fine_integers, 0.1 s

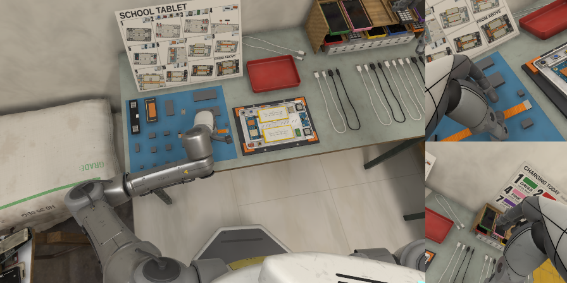R 592 -324 465, 0 0 -100, 100 0 0, 104, tips 9 -10 133, 25 112 135, 7 113 135, -11 113 131. L 564 111 29, 6 -24 -97, -100 -6 -5, 6, tips 17 -35 122, 19 -67 124, 7 -47 80, -11 -43 71. Base. Camera 159 132 956, 36 -1 -93, -6 -100 -1
59248,-32415,46525,-22200,-22186,6,10370,877,-987,13310,2490,11223,13492,653,11267,13535,-1138,11307,13135,56443,11113,2865,21718,-20599,3206,603,1704,-3463,12234,1863,-6687,12396,682,-4685,8039,-1086,-4343,7140,0,0,0

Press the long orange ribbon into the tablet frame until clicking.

59216,-32389,46549,-22203,-22190,9,10370,878,-985,13311,2491,11222,13493,654,11266,13535,-1140,11305,13136,56425,10984,2582,21722,-20592,3204,612,1673,-3475,12236,1860,-6663,12394,673,-4699,8102,-1086,-4342,7186,0,-7,0
